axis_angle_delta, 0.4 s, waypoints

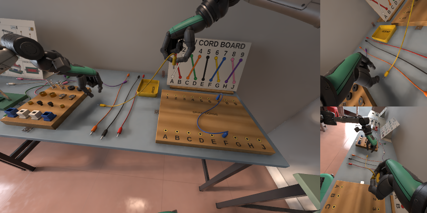R 554 -137 1025, -27 15 -95, 51 86 0, 2, tips 18 33 106, 18 56 109, 6 45 63, -10 43 55, -22 42 51. L 632 168 876, 1 0 -100, -76 65 -1, 12, tips 15 -28 124, 15 -66 125, 7 -43 74, -10 -40 66, -22 -40 59. Base. Camera 216 -18 1162, 70 -18 -69, -19 -98 6

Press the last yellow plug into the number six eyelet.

right position: 0.0 0.0 0.0; rotation: -0.18 -0.98 0.03 0.5; gripper: 0.0; thumb: 0.0 0.5 -0.4; index: 0.2 -1.1 -0.7; middle: 0.0 0.0 0.0; ring: 0.1 -0.1 0.1; little: 0.1 0.0 0.1
left rotation: -0.96 0.25 -0.09 0.4; gripper: 1.2; thumb: 0.0 0.0 0.0; index: 0.0 0.0 0.0; middle: 0.0 0.0 0.0; ring: 0.0 0.0 0.0; little: 0.0 0.0 -0.1
base: 0.0 0.0 0.0
